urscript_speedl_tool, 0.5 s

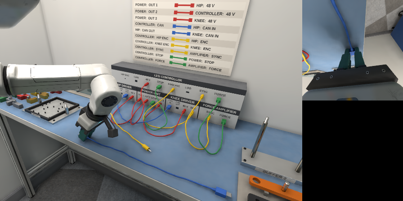R -220 389 497, -45 86 22, -44 0 -90, 17. Base. Camera 407, 2 44 90, 100 -4 0

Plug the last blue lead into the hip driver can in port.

speedl(in_tool([-0.017, -0.001, -0.024, 0.01, 0.00, 0.01]), a=5)
rq_move(255)
set_base([0.000, 0.000, 0.000])
